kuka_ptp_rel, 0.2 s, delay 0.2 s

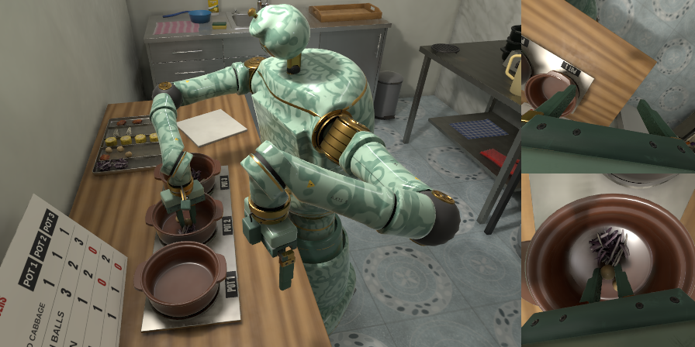R joints 100 7 -101 90 -120 94 -39, 465 29 42, 0 0 -100, 100 8 0, 23. L joints 134 82 -99 113 158 -140 88, 400 421 253, 0 0 -100, 0 100 0, 110. Torso joints 247. Base. Camera 613 823 794, -35 -72 -60, -89 45 -1

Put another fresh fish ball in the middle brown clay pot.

R: PTP_REL {A1 -0.10, A2 -0.12, A3 -0.06, A4 -0.27, A5 0.03, A6 -0.06, A7 -0.14}
R: GRIP(38.4)
